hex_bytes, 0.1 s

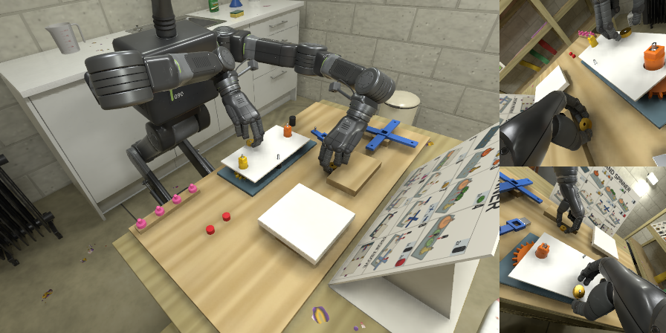R -31 445 664, 1 100 0, 57 0 -82, 37, tips 15 21 125, 23 73 126, 6 72 125, -10 40 66, -22 39 60. L 190 490 579, 0 100 0, 78 0 62, 19, tips 16 -30 124, 23 -64 125, 6 -64 126, -9 -40 63, -21 -39 57. Base. Camera 519, -5 64 77, 100 8 0

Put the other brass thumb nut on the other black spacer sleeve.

7C182E7688047FE7F19D38008008008008008008008008008008008008008008008417B7767800800800F4F7FB7F47FF800800800800800800800800800800800800800800800
